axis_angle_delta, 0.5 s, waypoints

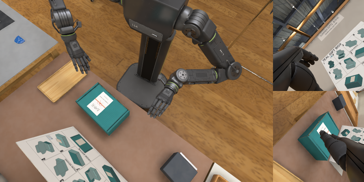R 429 -221 188, 22 -27 -94, 29 94 -20, 25, tips 47 87 62, 22 120 81, 4 128 86, -15 122 82, -34 103 72. L 469 231 200, 79 -4 -61, -60 10 -79, 81, tips 12 11 103, 18 -89 104, 3 -89 105, -10 -89 102, -23 -86 87. Base. Camera 709 240 861, -39 -16 -91, -50 87 6

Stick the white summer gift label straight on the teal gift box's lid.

right position: -1.9 -2.3 1.6; rotation: -0.41 0.91 -0.09 0.6; gripper: 2.5; thumb: -0.1 0.0 0.1; index: 0.0 0.0 0.0; middle: 0.0 0.0 0.0; ring: 0.0 0.0 0.0; little: 0.0 -0.1 0.0
left position: 0.0 0.0 0.0; rotation: 0.65 0.21 0.73 0.1; thumb: 0.0 -0.1 0.0; index: 0.0 0.0 -0.1; middle: 0.0 0.0 0.0; ring: 0.0 0.0 0.0; little: 0.0 -0.2 -0.1
base: 0.0 0.0 0.0
